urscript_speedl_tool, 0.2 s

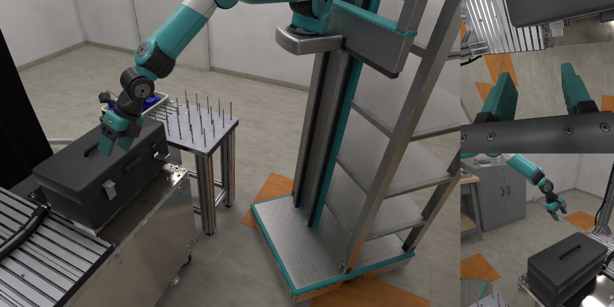R -315 502 653, -45 87 -21, 41 40 82, 56. Camera 801, 0 63 78, 100 1 0

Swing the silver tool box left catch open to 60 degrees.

speedl(in_tool([-0.022, 0.028, 0.057, 0.00, 0.00, 0.00]), a=5)
rq_move(103)
